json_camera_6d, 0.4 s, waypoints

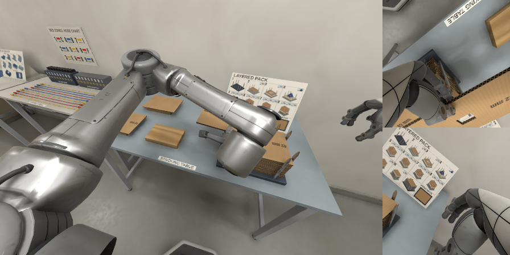R 549 6 431, 1 69 72, 33 -68 65, 56, tips 13 15 134, 26 87 135, 7 87 135, -11 43 71. L 144 16 491, 31 -59 75, 2 -78 -63, 2, tips 16 -38 134, 25 -55 136, 7 -57 134, -11 -46 60. Base. Head 14 41. Camera 554, 0 -75 -66
{"right": {"position": [0.549, 0.006, 0.431], "rotation": [-0.945, -0.227, 0.235, 0.326, -0.684, 0.652], "gripper": 0.056, "thumb": [0.013, 0.015, 0.134], "index": [0.026, 0.087, 0.135], "middle": [0.007, 0.087, 0.135], "ring": [-0.011, 0.043, 0.071]}, "left": {"position": [0.144, 0.016, 0.491], "rotation": [-0.952, -0.202, 0.229, 0.015, -0.780, -0.625], "gripper": 0.002, "thumb": [0.016, -0.038, 0.134], "index": [0.025, -0.055, 0.136], "middle": [0.007, -0.057, 0.134], "ring": [-0.011, -0.046, 0.060]}, "base": [0.000, 0.000, 0.000], "head": [0.250, 0.721]}

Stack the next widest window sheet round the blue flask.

{"right": {"position": [0.548, 0.005, 0.431], "rotation": [-0.946, -0.229, 0.230, 0.324, -0.685, 0.652], "gripper": 0.056, "thumb": [0.013, 0.015, 0.134], "index": [0.026, 0.087, 0.136], "middle": [0.007, 0.086, 0.135], "ring": [-0.011, 0.043, 0.070]}, "left": {"position": [0.237, 0.041, 0.466], "rotation": [-0.950, -0.202, 0.237, 0.018, -0.797, -0.604], "gripper": 0.000, "thumb": [0.017, -0.062, 0.125], "index": [0.023, -0.044, 0.131], "middle": [0.006, -0.053, 0.133], "ring": [-0.011, -0.046, 0.061]}, "base": [0.000, 0.000, 0.000], "head": [0.248, 0.722]}
